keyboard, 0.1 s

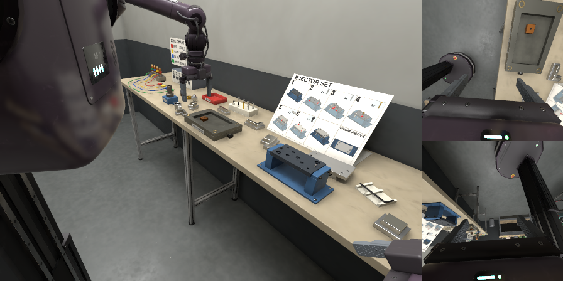R 194 318 181, -42 71 57, -81 0 -59, 110. L -57 288 882, 0 100 0, 80 0 59, 110. Base. Camera 510, 0 49 87, 100 -1 0

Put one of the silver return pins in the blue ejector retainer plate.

B 1 1 -0.1
